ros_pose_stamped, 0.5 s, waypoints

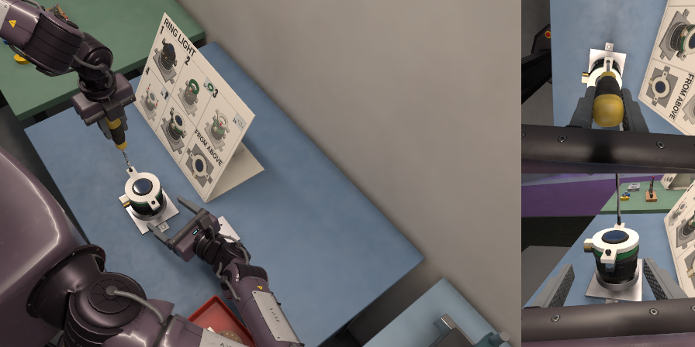R 322 -28 989, 1 98 -21, 100 -1 0, 84. L 349 130 1153, 0 0 -100, 98 -18 0, 28. Base. Camera 73 -474 1937, 43 32 -85, 64 -77 4
right_pose: {position: {x: 0.3217, y: -0.0281, z: 0.9893}, orientation: {x: -0.552, y: -0.547, z: -0.446, w: 0.444}}
right_gripper: {position: 0.0844}
left_pose: {position: {x: 0.3489, y: 0.1295, z: 1.1526}, orientation: {x: -0.767, y: -0.642, z: -0.001, w: 0.002}}
left_gripper: {position: 0.0284}
base: {forward: 0.0000, left: 0.0000, turn_left: 0.000}

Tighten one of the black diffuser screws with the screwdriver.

right_pose: {position: {x: 0.3219, y: -0.0277, z: 0.9893}, orientation: {x: -0.552, y: -0.547, z: -0.446, w: 0.444}}
left_pose: {position: {x: 0.3494, y: 0.1304, z: 1.1576}, orientation: {x: -0.770, y: -0.639, z: -0.001, w: -0.001}}
left_gripper: {position: 0.0000}
base: {forward: 0.0000, left: -0.0001, turn_left: 0.000}
